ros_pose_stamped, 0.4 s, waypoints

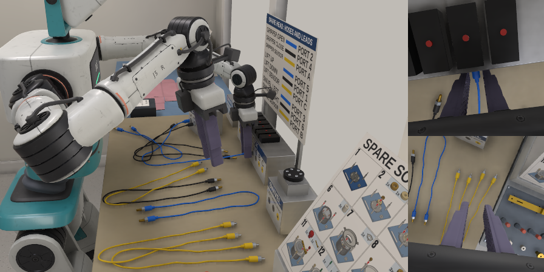R 404 -349 1102, 19 5 -98, 25 -97 0, 27. L 592 52 887, 9 0 -100, 0 -100 0, 23. Base. Camera 270 -1067 1497, 14 89 -43, 99 -15 1
right_pose: {position: {x: 0.4044, y: -0.3486, z: 1.1023}, orientation: {x: -0.987, y: -0.124, z: -0.100, w: 0.011}}
right_gripper: {position: 0.0272}
left_pose: {position: {x: 0.5915, y: 0.0524, z: 0.8872}, orientation: {x: 0.999, y: 0.001, z: 0.044, w: 0.001}}
left_gripper: {position: 0.0231}
base: {forward: 0.0000, left: 0.0000, turn_left: 0.000}

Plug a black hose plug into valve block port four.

left_pose: {position: {x: 0.5783, y: 0.0587, z: 0.9117}, orientation: {x: 0.999, y: -0.021, z: 0.037, w: 0.002}}
